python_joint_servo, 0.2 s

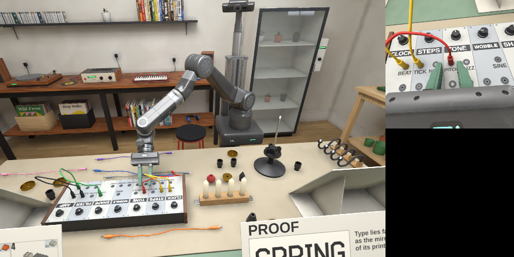R joints 53 62 53 57 47 -88, 572 -531 88, 78 1 -63, 1 -100 0, 26. Torso joints 455. Base. Camera 1175 -364 668, -87 4 -49, 6 100 -2
arm.servo_j([0.922, 1.075, 0.921, 0.997, 0.818, -1.530])
arm.gripper.move(0.026)
torso.move(0.455)
base.move(0.000, 0.000, 0.000)

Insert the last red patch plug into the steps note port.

arm.servo_j([0.916, 1.005, 0.957, 0.855, 0.847, -1.408])
